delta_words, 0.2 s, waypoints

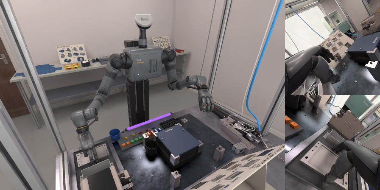R -300 670 570, 0 100 0, 46 0 -89, 96, tips 17 -13 122, 29 106 123, 6 107 125, -13 41 67. L 379 528 782, -2 88 -47, 1 47 88, 55, tips 17 -11 124, 27 -82 125, 6 -83 125, -16 -84 121. Base. Camera 692, -1 47 88, 100 3 0

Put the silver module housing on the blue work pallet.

R down 4 away 1 tipaway 0t500500500i500500500m500500500r500500500 L right 0 open 1t500500500i500499500m500500500r500500500 B500500500
